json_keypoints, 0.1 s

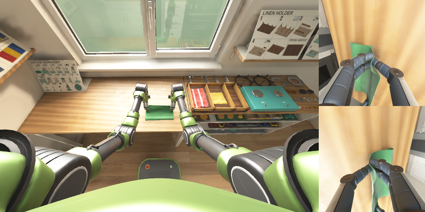R 588 -111 829, -39 8 -92, -92 1 39, 0, tips 0 -3 146, 12 4 146, -12 5 147. L 588 108 829, -39 -8 -92, 92 -1 -39, 0, tips 0 3 146, 12 -5 147, -12 -4 146. Base. Head 0 58. Camera 104 0 1646, 53 0 -85, 0 -100 0
{"right": {"points": [634.2, -120.9, 938.9, 596.9, -111.1, 824.9, 578.5, -110.9, 832.7], "thumb": [0.0, -2.9, 145.5], "index": [11.5, 4.1, 146.5], "middle": [-11.5, 4.7, 147.0]}, "left": {"points": [634.8, 117.7, 938.7, 597.2, 108.2, 824.7, 578.8, 108.3, 832.5], "thumb": [0.0, 3.0, 145.5], "index": [11.5, -4.8, 147.0], "middle": [-11.5, -4.4, 146.2]}, "base": [0.0, 0.0, 0.000], "head": [-0.001, 1.013]}

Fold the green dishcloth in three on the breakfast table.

{"right": {"points": [642.4, -120.3, 932.7, 602.6, -110.5, 819.4, 584.4, -110.3, 827.6], "thumb": [0.0, 26.9, 125.0], "index": [11.5, -19.3, 132.8], "middle": [-11.5, -20.1, 133.1]}, "left": {"points": [642.4, 118.6, 933.3, 602.6, 109.1, 820.1, 584.3, 109.2, 828.3], "thumb": [0.0, -27.1, 124.1], "index": [11.5, 20.3, 132.3], "middle": [-11.5, 19.0, 132.8]}, "base": [0.1, -0.2, 0.000]}
